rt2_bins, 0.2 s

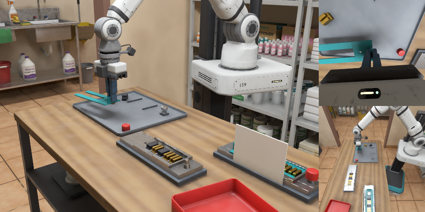R 198 -558 958, 2 0 -100, 88 48 2, 5. Base. Camera 1273 -756 1316, -89 30 -34, 32 95 0

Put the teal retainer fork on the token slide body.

0 134 127 131 130 125 174 255 128 128 128
